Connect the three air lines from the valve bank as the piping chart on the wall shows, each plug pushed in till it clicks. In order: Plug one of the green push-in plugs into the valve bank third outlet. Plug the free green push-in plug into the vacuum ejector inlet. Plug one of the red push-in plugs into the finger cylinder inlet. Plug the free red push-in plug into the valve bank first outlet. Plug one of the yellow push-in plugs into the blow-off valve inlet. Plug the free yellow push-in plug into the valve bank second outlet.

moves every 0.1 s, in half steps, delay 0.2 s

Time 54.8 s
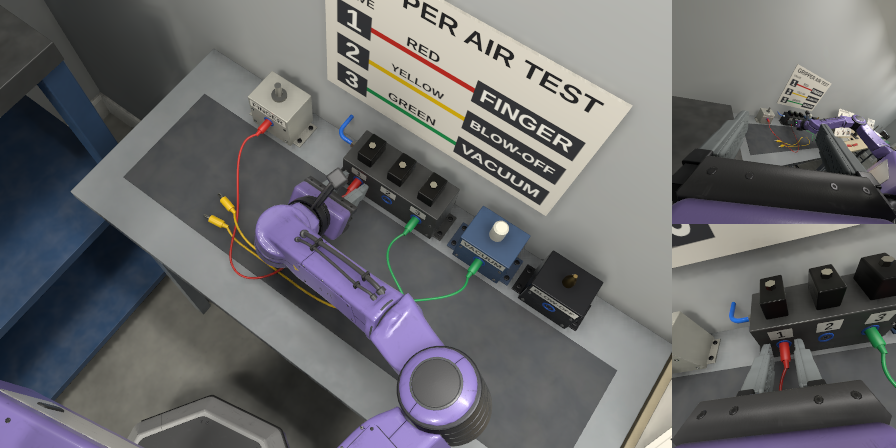C568 R504741367549557566580500440030e527678271 L341661356593507537538470412094e353619294

R451450458492476504500
R444460465489466507500
R446476474487458508500
R449494483485454508500
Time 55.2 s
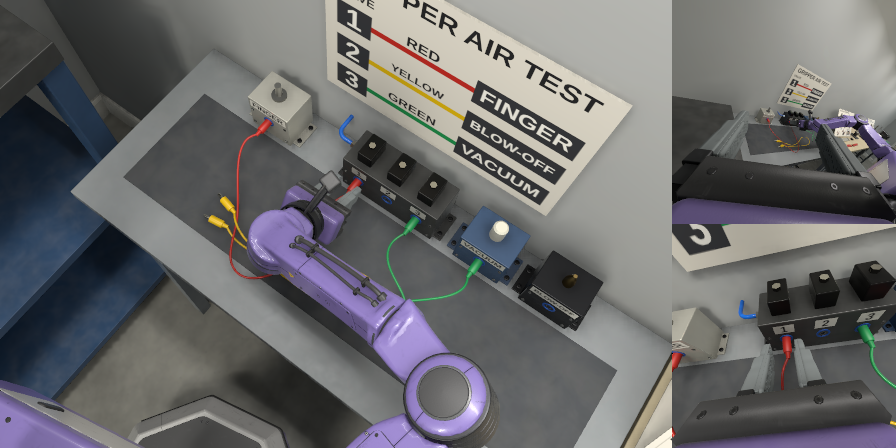C568 R499735362545559567583500444030e528674268 L341661356593507537537470412094e353619294

R451500488483450507500
R453504489484450505500
R451502488484450505500
R451502488486448504500
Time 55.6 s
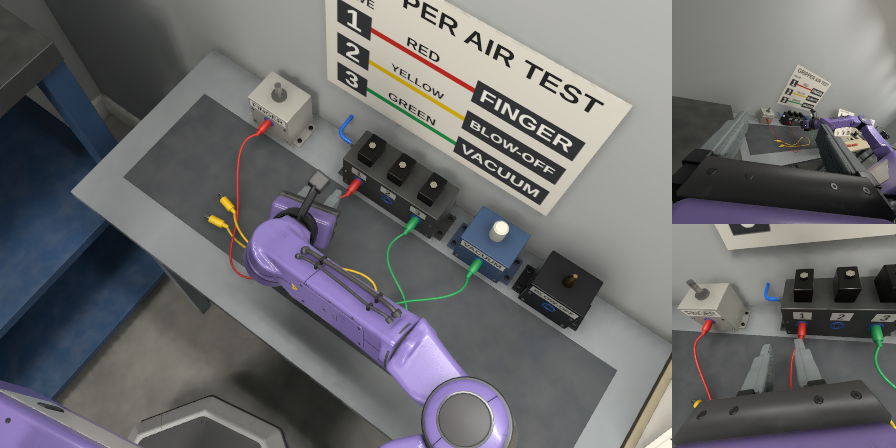C568 R491733359526565571594500466030e532674262 L341661356593507537537470412094e352619294

R451502488489448503500
R453502489493448502500
R451502488497448501500
R451500488502448501500
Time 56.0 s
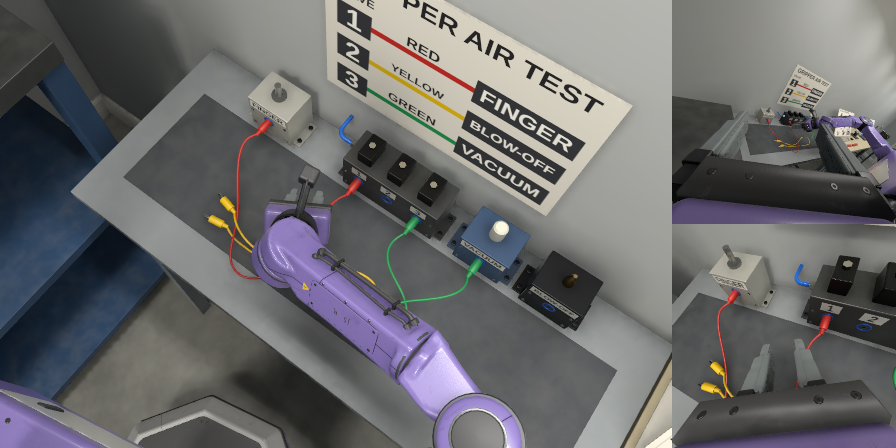C568 R483733357505572570600500493030e535674258 L341661356593507537537470412094e353619294

R451500488504448501500
R451500488508448503500
R451498488509448503500
R454498487513448506500
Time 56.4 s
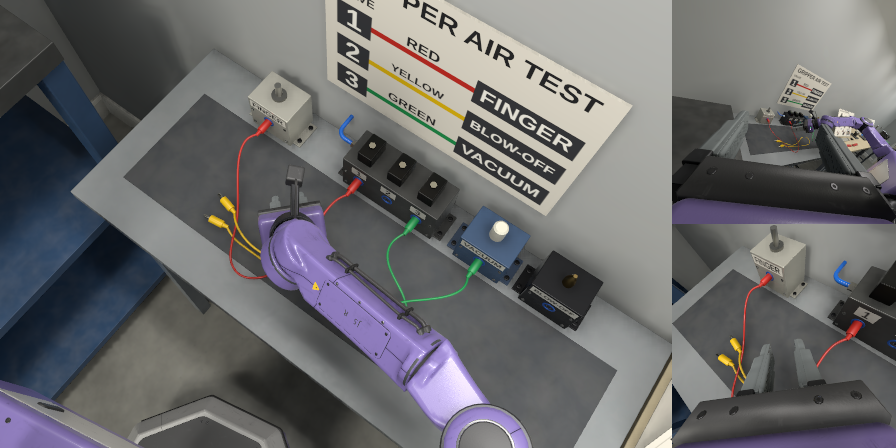C568 R475734355485572568598500521030e536676255 L341661356593507537538470412094e353619294

R454498487514450509500
R454498487516450509500
R454498487515450511500
R453504484513450511500
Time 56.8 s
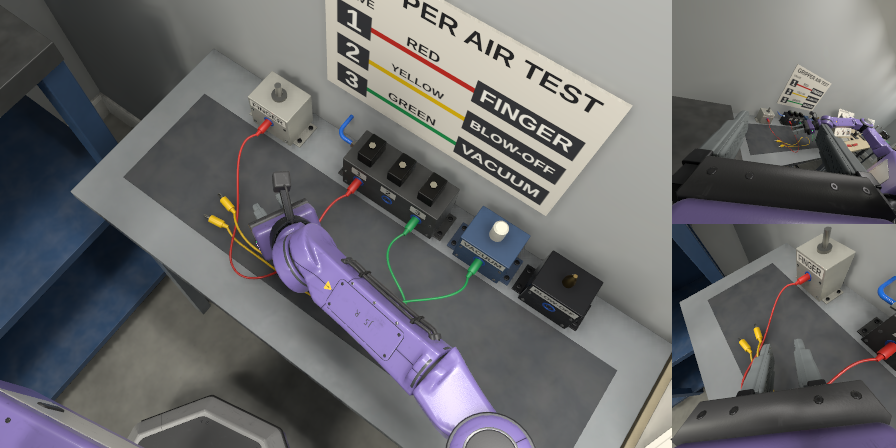C568 R468733353465568565588500548030e538678253 L341661356593507537538470412094e353619294

R453514484511450510500
R453526482508450509500
R455534483506454506500
R463534486503462505500
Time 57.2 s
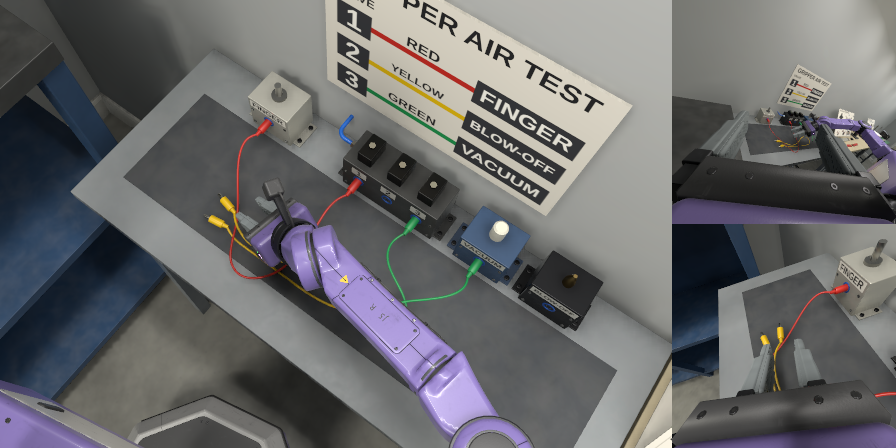C568 R460734351445561557572500570030e539683253 L341661356593507537538470412094e353619294

R472528489503474503500
R484516492501484503500
R491508495
hold
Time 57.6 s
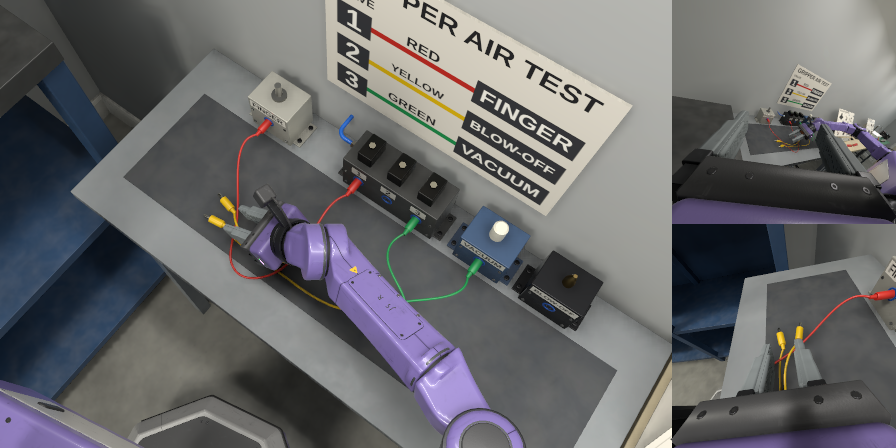C568 R454739349432558544555500584030e538692256 L341661356593507537538470412094e353619294

hold
hold
R500502500
R494506504
R484512510501496498500
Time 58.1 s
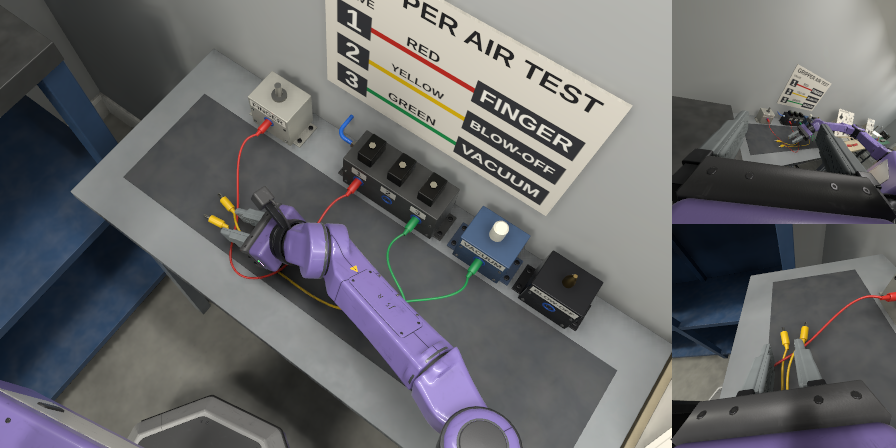C568 R453740348430557542552500586030e537693256 L341661356593507537538470412094e353619294

R471522518501494498500
R458532524501490498500
R456538525500490500500
R461538523500492500500
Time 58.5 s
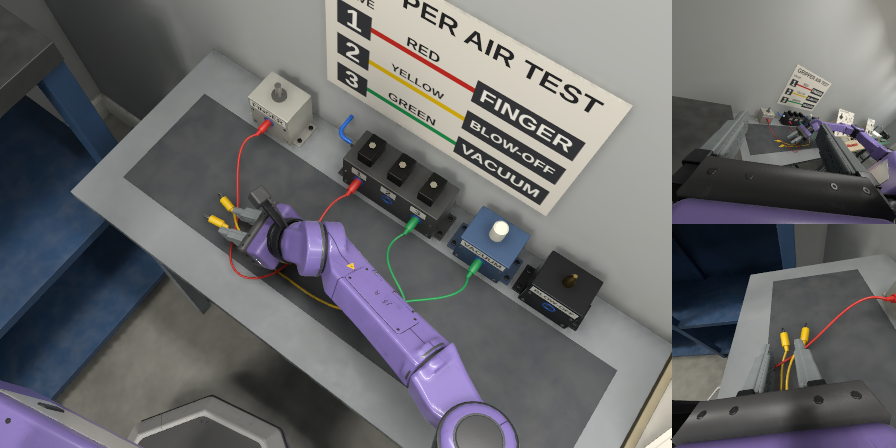C568 R451742349430558541550500586030e536694258 L341661355593507537538470412094e353619294

R472534516
R482526509
R491518503
hold
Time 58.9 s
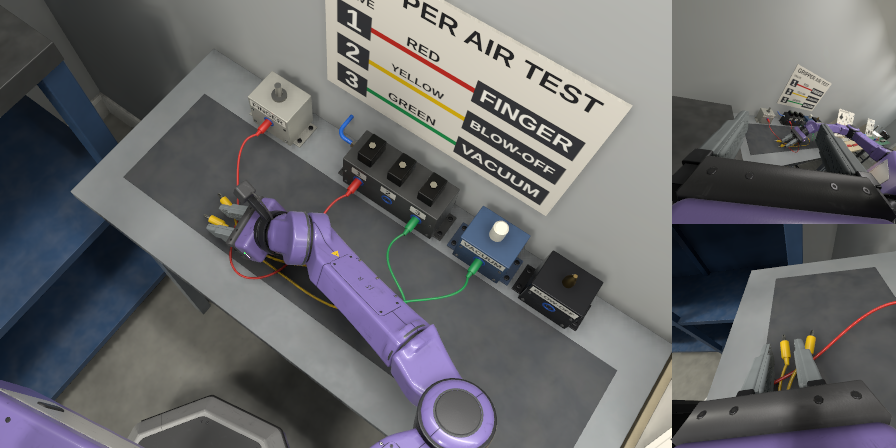C568 R445748353428558538546500589030e531698265 L341661356593507537538470412094e353619294

hold
hold
R500502500500500500470
hold
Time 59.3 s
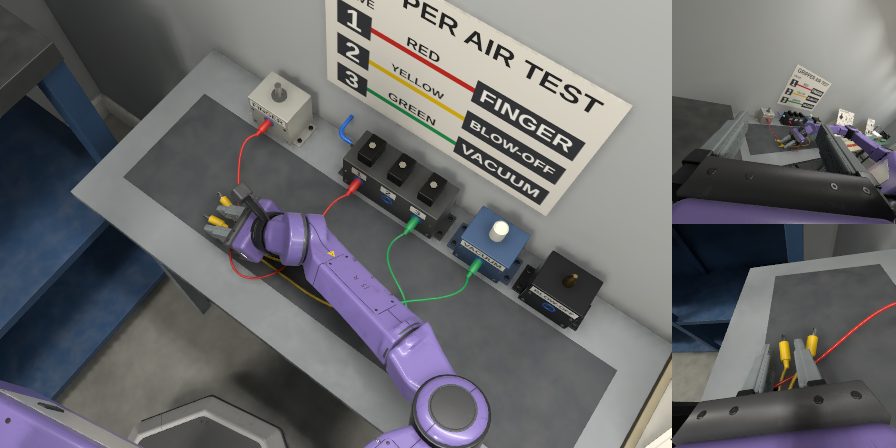C568 R444750353428558538546500589030e531699266 L341661355593507537538470412094e353619294

hold
hold
R500500500
R496492494
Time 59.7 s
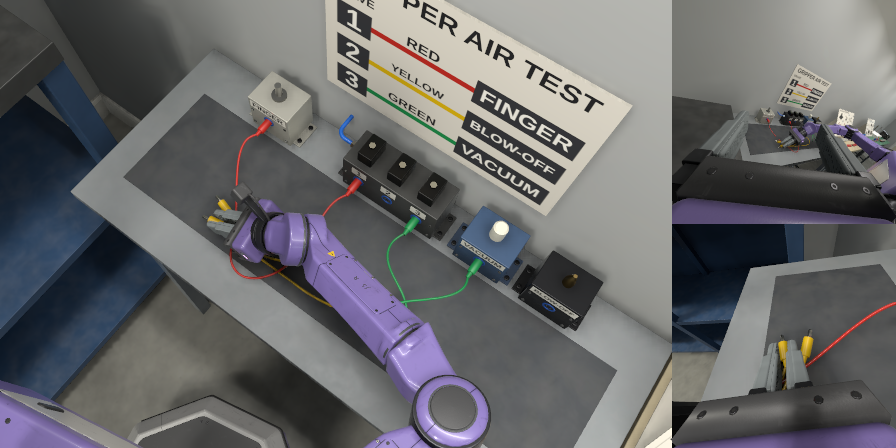C568 R444750353428558538546500589013e531699266 L341661355593507537538470412094e353619294

R490482486501506498500
R481472475501518498500
R476470465501530498500
R475474460500534500500e503414499
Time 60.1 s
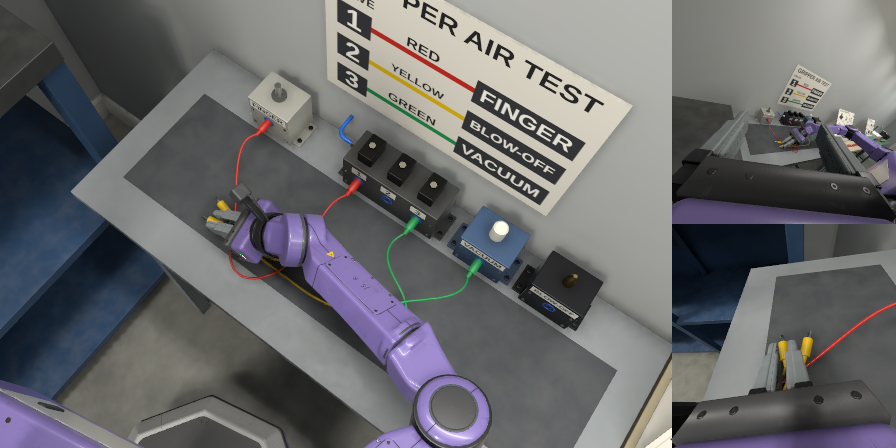C568 R443749353428558538547500588013e531698266 L341661356593507537538470412094e353619294

R475482460499534502500
R477488463497532503500
R478488463499538502500
R486486460499544502500
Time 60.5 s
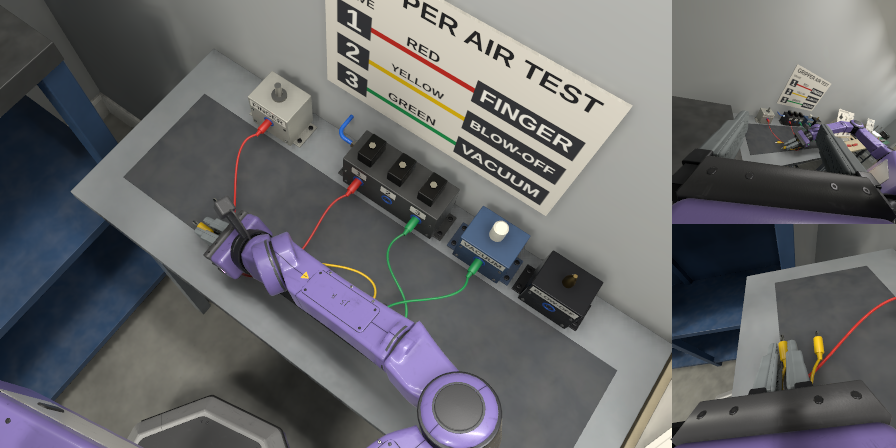C568 R440745347436559550561499579013e532686265 L341661355593507537537470412094e353619294

R519476456500546500500
R557466449501542498500
R595462447497530497500
R620462449493514496500
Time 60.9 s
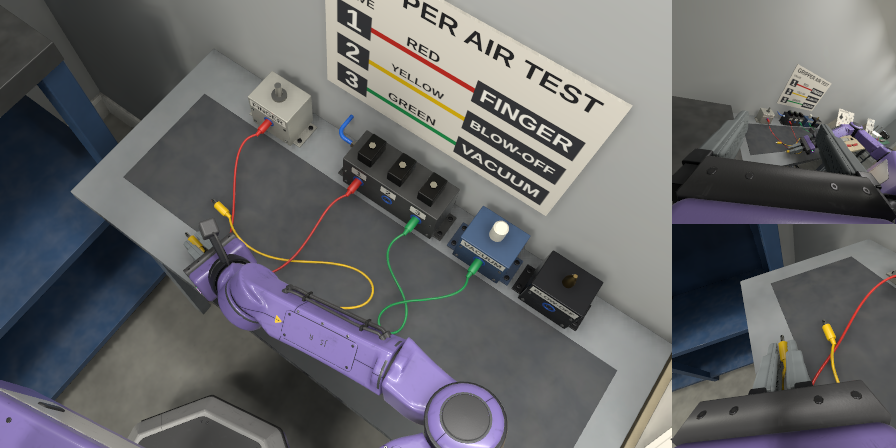C568 R437744340448559561576500565013e534692262 L341661356593507537537470412094e353619294

R635466454493506496500
R643466457493502496500
R644470459495508496500
R646476460496516499500
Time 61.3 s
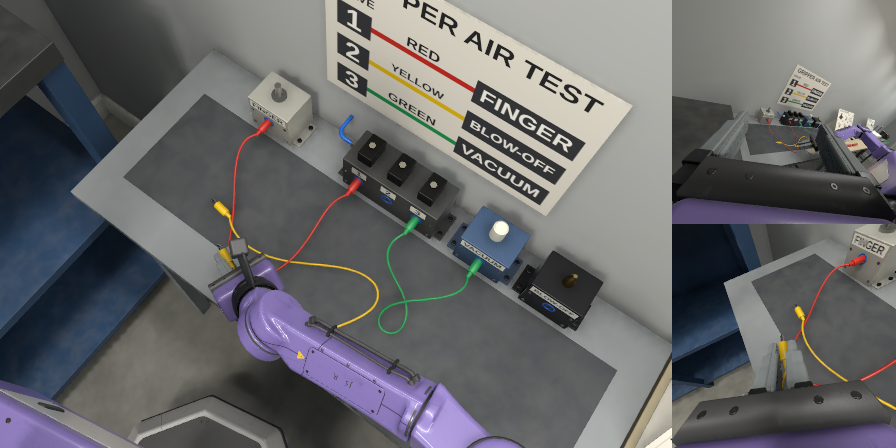C568 R454738332457562566584500555013e542688245 L341661356593507537537470412094e353619294

R646484460498528499500
R648492461500540500500
R648498461502546501500
R646502460502550501500
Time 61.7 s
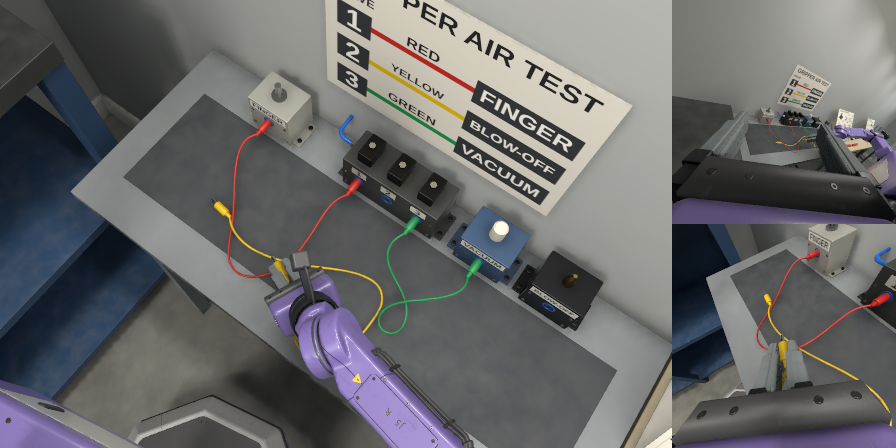C568 R477734326463564568587500549013e545685221 L341661356593507537537470412094e353619294

R646504460502552501500
R644504459502554501500
R646504460504554499500e461520413
R647504458504554499500
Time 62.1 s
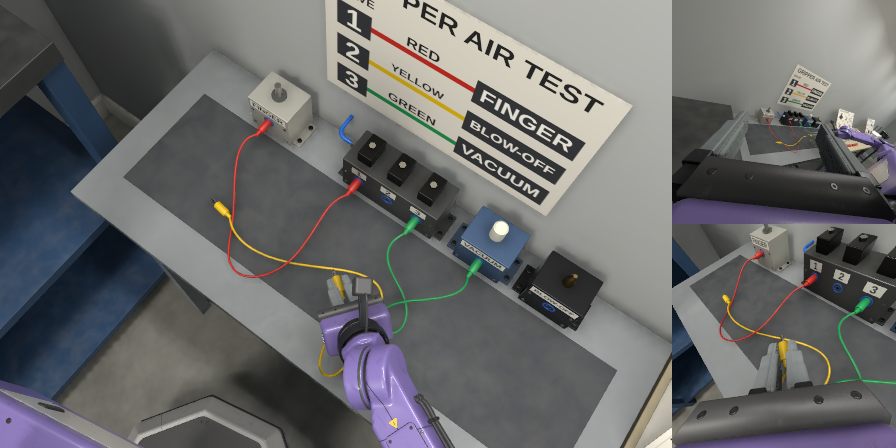C568 R500734319481563575597500525013e541690200 L341661355593507537537470412094e353619294

R647504456504552499500
R647504456503552499500
R645504455503552499500
R645504455503554499500
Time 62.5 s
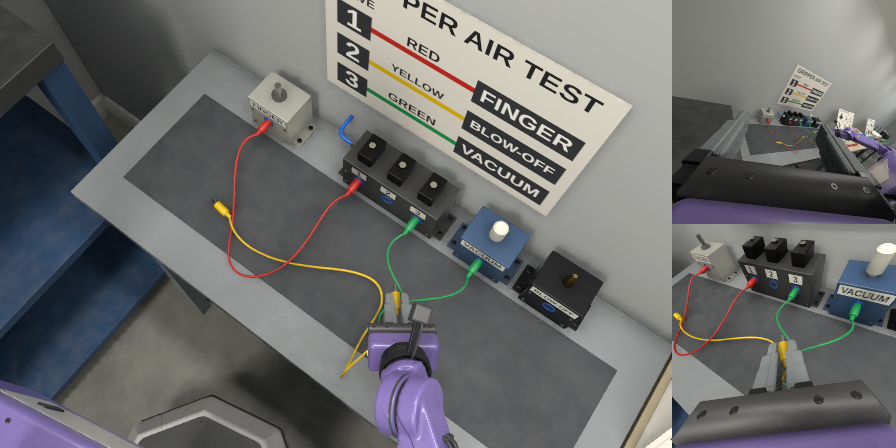C568 R522734313503561579600500496013e535693187 L341661356593507537537470412094e353619294

R646504454503554497500
R646504454503554497500
R638508464503548497500
R628512475503542499500
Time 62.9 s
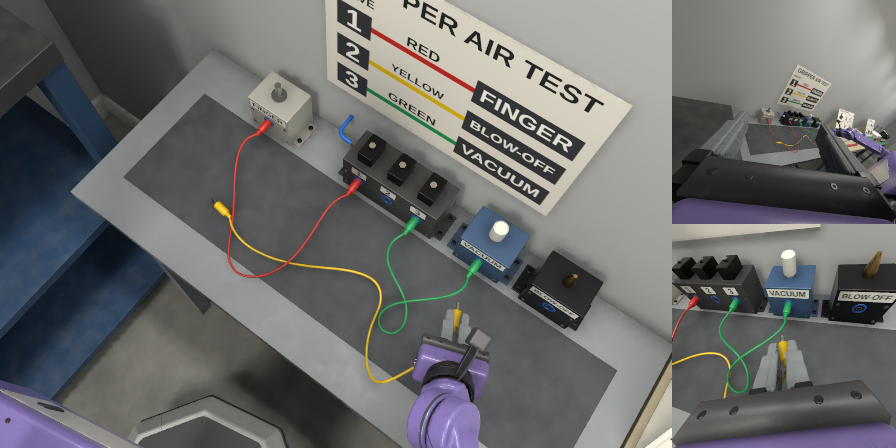C568 R545735306526560576595500468013e530696180 L341661356593507537538470412094e353619294

R611520497503534499500
R590524513501524498500
R566526524501514498500
R546522528501508498500
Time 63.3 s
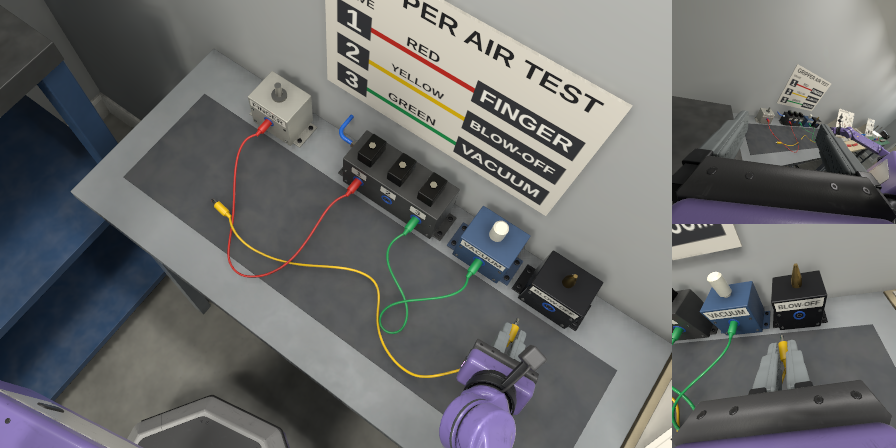C568 R566736301544558568584500446013e531697181 L341661355593507537538470412094e353619294

R527516521
hold
hold
hold
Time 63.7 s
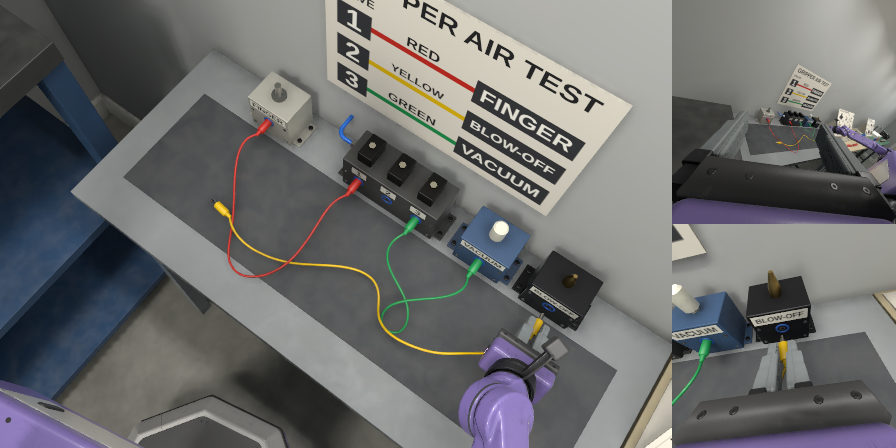C568 R575740305549558565580500440013e535695187 L341661356593507537538470412094e353619294

hold
R504500506
R509500511
R511500516
R513500519
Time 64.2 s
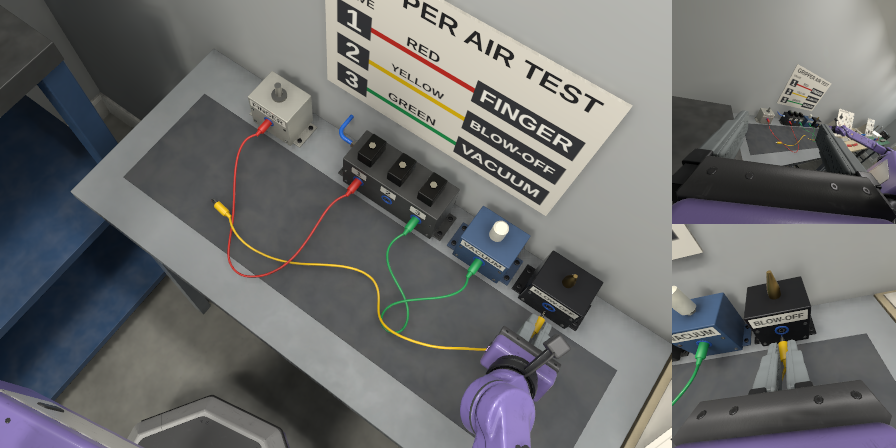C568 R575741306549558565580500440013e535695188 L341661356593507537538470412094e353619294

R512500521
R515500520501500498500
R512500521
R512500521
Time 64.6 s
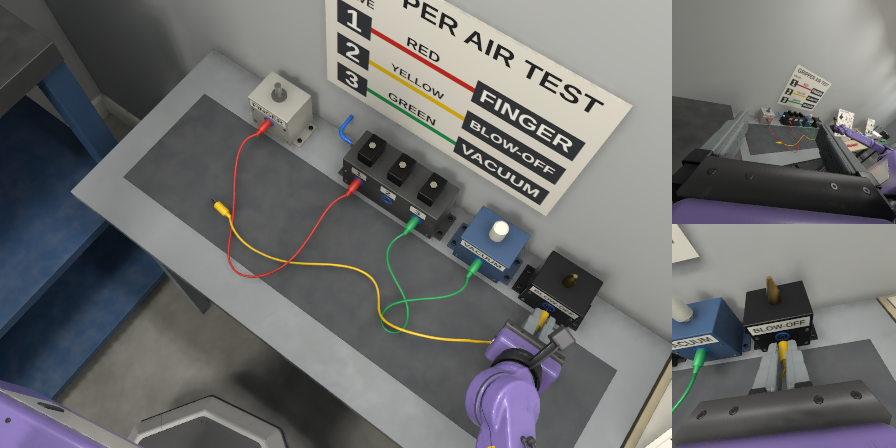C568 R577741308549558565580500440013e537694191 L341661356593507537538470412094e353619294

R511500518
R511500516503498499500
hold
hold
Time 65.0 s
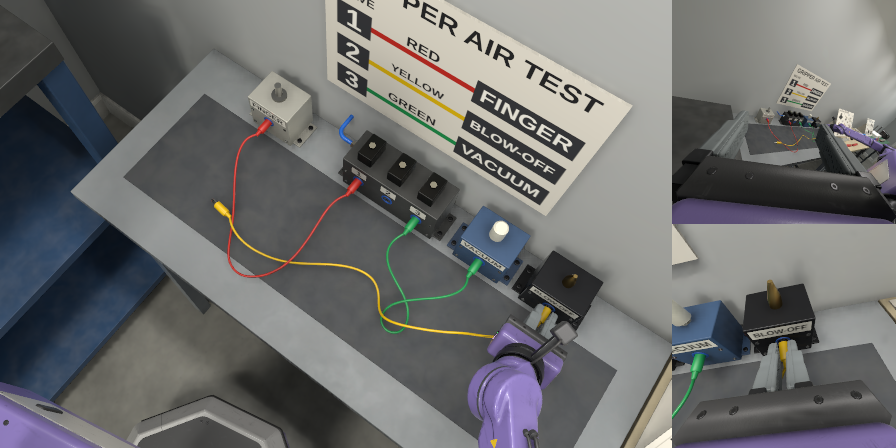C568 R578741310549558565580499440013e538693193 L341661355593507537537470412094e353619294

R503500503500500500500
R497500497
R497500495
hold
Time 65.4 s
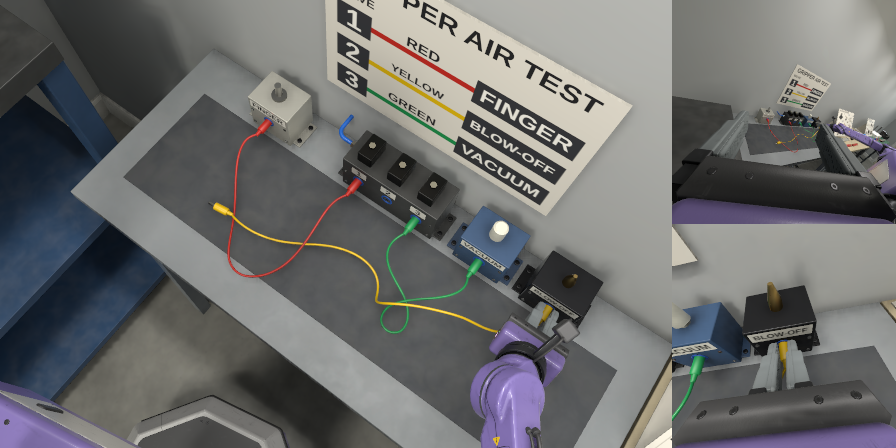C568 R579741310549558565580500440013e539693194 L341661355593507537537470412094e353619294

hold
R497498497499500502500
hold
L500500500
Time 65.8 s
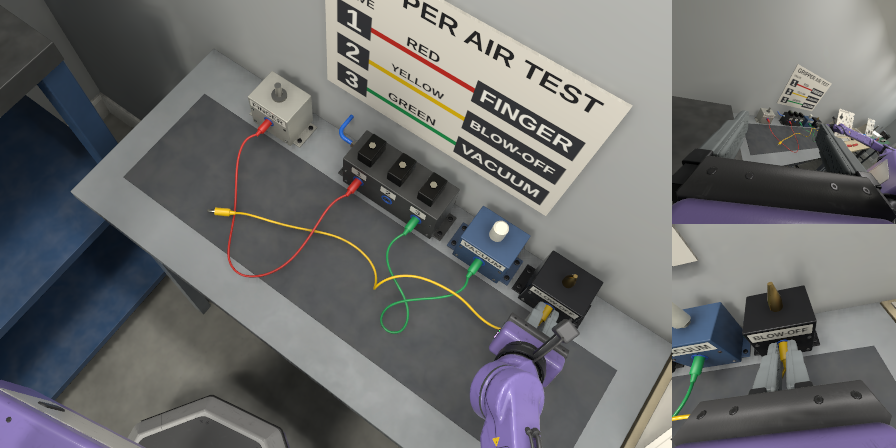C568 R579741310549558565580500440013e538693193 L341661356593507537538470412094e353619294

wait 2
R499498497500500500500
hold
R499498497
hold
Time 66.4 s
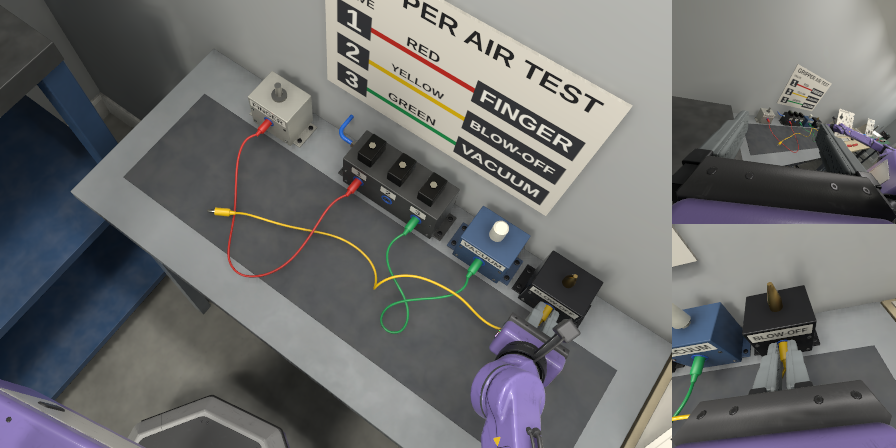C568 R579741310549558565580500440013e538693193 L342661356593507537538470412094e353619294

R499498497500500500517
hold
hold
hold
R496496499 L498500499
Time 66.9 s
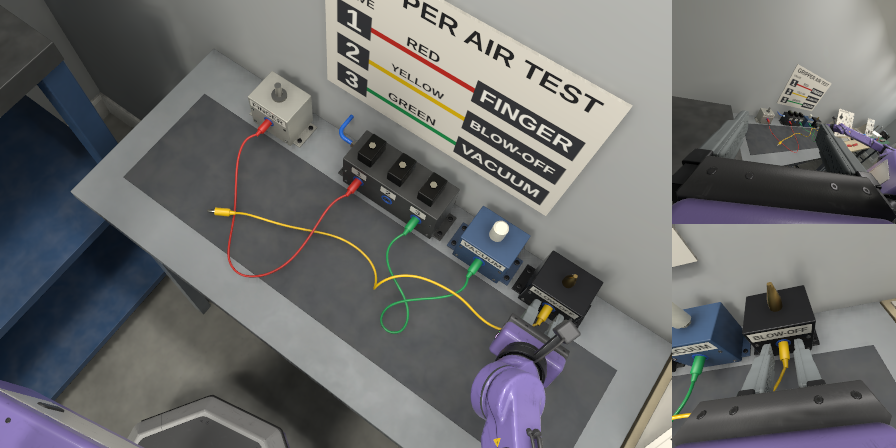C568 R579741310549558565580500440030e538693193 L341661356593507537537470412094e353619294

R490486491
R476468484500496500500
R451446482500488500500
R430432489500476500500
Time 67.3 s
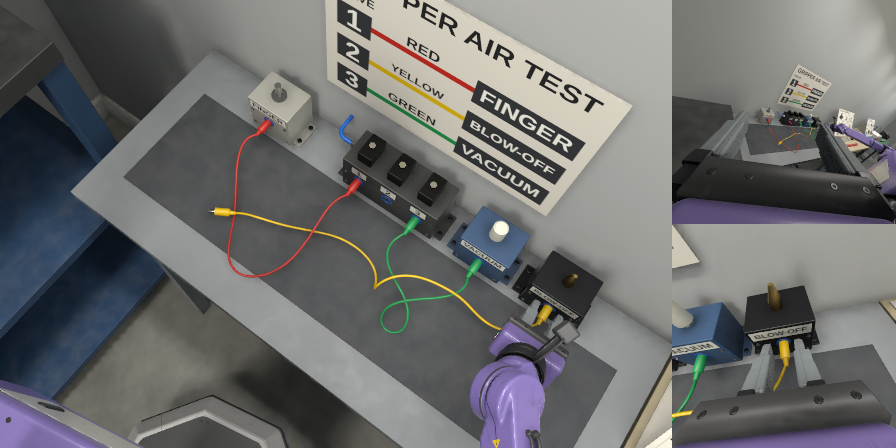C568 R578740309549558565580500440030e538693192 L341661356593507537538470412094e353619294

R411434508500464500500 L500500500
R405444527500456500500
R401458543500450500500
R401468549500448500500
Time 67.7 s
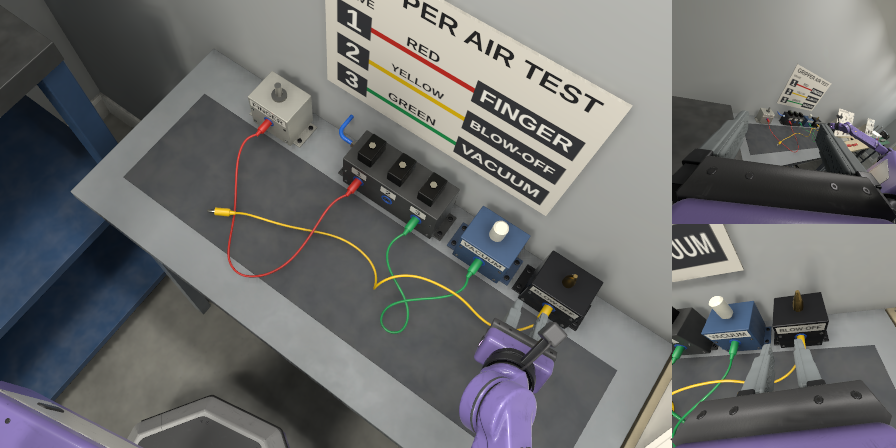C568 R567730308540558571587500451030e535695186 L341661355593507537538470412094e352619294

R401478551500448500500
R399484551500448500500
R400490549502448501500
R400496549502448501500
